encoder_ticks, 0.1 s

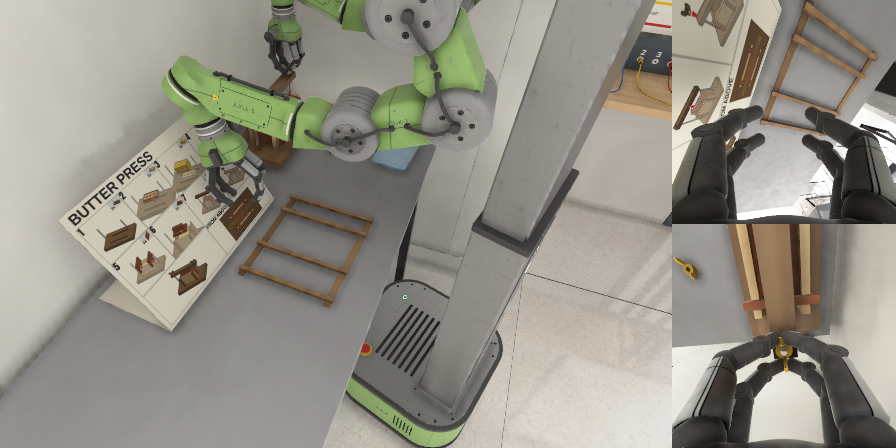R joints -6 42 7 54 133 130 127, 648 -142 167, 0 0 -100, 98 22 -1, 0, tips 18 -9 145, 18 4 145, -18 9 145, -18 -4 145. L joints 20 -30 86 44 67 -157 84, 376 308 160, -27 -7 -96, -78 -57 26, 46, tips 18 30 146, 18 -31 147, -18 -31 146, -18 31 146. Torso joints 807. Base. Camera -200 742 819, 41 -54 -74, -79 -61 0
1983,2527,2132,2657,3563,3522,3488,0,18,-9,145,18,4,145,-18,9,145,-18,-4,145,2271,1704,3028,2554,2809,257,2999,46,18,30,146,18,-31,147,-18,-31,146,-18,31,146,807,0,0,2048

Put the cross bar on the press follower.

1985,2536,2112,2670,3565,3524,3725,0,18,20,127,18,-34,114,-18,-32,115,-18,35,114,2271,1705,3028,2554,2809,257,2999,46,18,31,146,18,-32,146,-18,-31,146,-18,31,146,807,0,0,2048
